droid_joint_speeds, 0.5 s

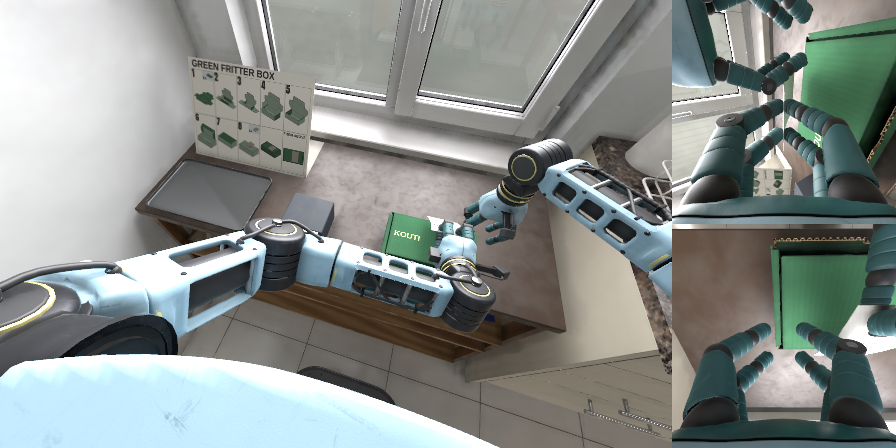R joints 70 36 -82 76 75 -83 -51, 548 -209 865, 0 0 -100, -1 100 0, 25, tips 18 -21 131, 19 20 131, -19 21 131, -19 -21 131. L joints 50 -7 -92 80 -11 -88 93, 499 -129 896, 88 0 -47, -47 -1 -88, 0, tips 19 6 130, 19 -7 130, -19 -7 131, -19 6 131. Torso joints 720. Base. Head 17 56. Camera 122 19 1408, 53 17 -83, 29 -96 0

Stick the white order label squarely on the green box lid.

[0.01, -0.12, 0.00, -0.11, -0.01, 0.00, 0.01, 0.77, 0.000, 0.000, 0.000, 0.000, 0.000, 0.000, 0.000, 0.000, 0.000, 0.000, 0.000, 0.000, -0.09, -0.02, -0.07, -0.14, -0.08, 0.10, 0.10, 1.00, 0.000, 0.000, 0.000, 0.000, 0.000, 0.000, 0.000, 0.000, 0.000, 0.000, 0.000, 0.000, 0.000, 0.000, 0.000, 0.000, 0.00, 0.00]
